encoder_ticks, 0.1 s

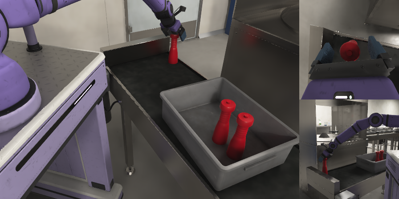R joints -75 81 2 46 -22 19 27, 484 830 157, 24 53 -81, 91 -41 0, 94. Camera 698 -404 654, -22 77 -60, 96 28 0
1198,2968,2071,2567,1800,2265,2351,94

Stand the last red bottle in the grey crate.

1199,2981,2073,2547,1801,2269,2348,94
